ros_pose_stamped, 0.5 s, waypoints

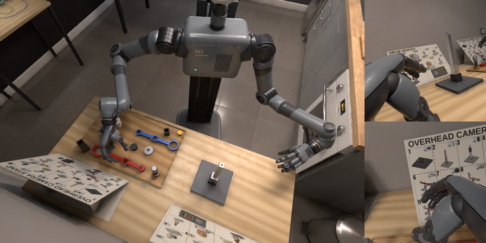R 554 -390 163, 42 58 -70, 81 -58 1, 51, tips 17 13 123, 27 81 124, 6 81 125, -13 40 67. L 494 354 109, 15 -73 -67, -68 41 -61, 96, tips 17 13 122, 29 -106 123, 6 -107 125, -18 -107 121. Base. Camera 842 -93 976, -51 -3 -86, -8 100 1
right_pose: {position: {x: 0.5544, y: -0.3901, z: 0.1630}, orientation: {x: -0.818, y: -0.423, z: -0.348, w: 0.174}}
right_gripper: {position: 0.0508}
right_thumb: {thumb_x: 0.0167, thumb_y: 0.0133, thumb_z: 0.1234}
right_index: {index_x: 0.0266, index_y: 0.0806, index_z: 0.1243}
right_middle: {middle_x: 0.0056, middle_y: 0.0806, middle_z: 0.1248}
right_ring: {ring_x: -0.0131, ring_y: 0.0401, ring_z: 0.0666}
left_pose: {position: {x: 0.4943, y: 0.3535, z: 0.1088}, orientation: {x: 0.365, y: -0.836, z: 0.400, w: 0.086}}
left_gripper: {position: 0.0960}
left_thumb: {thumb_x: 0.0169, thumb_y: 0.0127, thumb_z: 0.1219}
left_index: {index_x: 0.0291, index_y: -0.1060, index_z: 0.1235}
left_middle: {middle_x: 0.0056, middle_y: -0.1069, middle_z: 0.1246}
left_ring: {ring_x: -0.0180, ring_y: -0.1070, ring_z: 0.1210}
base: {forward: 0.0000, left: 0.0000, turn_left: 0.000}

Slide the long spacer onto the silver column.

right_pose: {position: {x: 0.5047, y: -0.5760, z: 0.1492}, orientation: {x: -0.865, y: -0.368, z: -0.315, w: 0.133}}
right_gripper: {position: 0.0513}
right_thumb: {thumb_x: 0.0168, thumb_y: 0.0126, thumb_z: 0.1234}
right_index: {index_x: 0.0262, index_y: 0.0808, index_z: 0.1243}
right_middle: {middle_x: 0.0056, middle_y: 0.0807, middle_z: 0.1248}
right_ring: {ring_x: -0.0132, ring_y: 0.0401, ring_z: 0.0660}
left_pose: {position: {x: 0.4945, y: 0.3536, z: 0.1085}, orientation: {x: 0.365, y: -0.836, z: 0.399, w: 0.086}}
base: {forward: -0.0001, left: 0.0000, turn_left: 0.000}
